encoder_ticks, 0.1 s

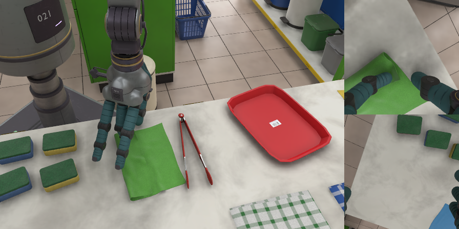R joints 43 26 3 97 -23 46 -96, 522 -663 276, 0 0 -100, 34 94 0, 202, tips 0 -119 232, 37 116 235, 0 116 235, -37 116 235. L joints -17 71 6 91 -46 30 -17, 640 -147 33, 2 -6 -100, -20 98 -6, 37, tips 0 34 232, 37 -160 210, 0 -32 234, -37 -164 207. Torso joints 237. Camera 1102 -658 797, -37 58 -72, 85 53 0
2537,2344,2082,3154,1785,2567,956,202,0,-119,232,37,116,235,0,116,235,-37,116,235,1854,2860,2112,3083,1523,2395,1857,37,0,34,232,37,-160,210,0,-32,234,-37,-164,207,237

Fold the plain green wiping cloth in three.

2537,2344,2082,3154,1785,2567,956,202,0,-119,232,37,116,235,0,116,235,-37,116,235,1866,2839,2102,3116,1516,2378,1854,37,0,34,232,37,-166,205,0,-32,234,-37,-163,207,237
